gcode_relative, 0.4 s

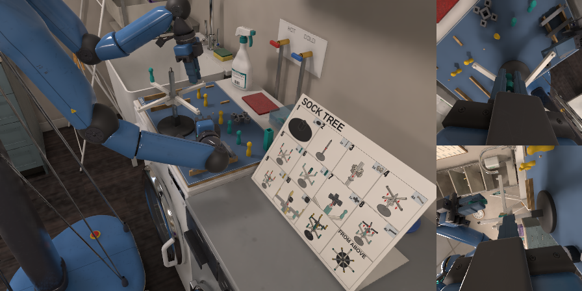R 516 -137 976, 18 98 0, 0 0 -100, 0. L 555 -33 1061, 13 -15 -98, -75 -66 0, 16. Base. Camera 174 -983 1570, 35 71 -62, 90 -44 0

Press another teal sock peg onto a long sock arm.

T2 G91 G1 X-30.7 Y-81.6 Z-2.9 A-1.7 B-0.9 C-19.0 S0.0
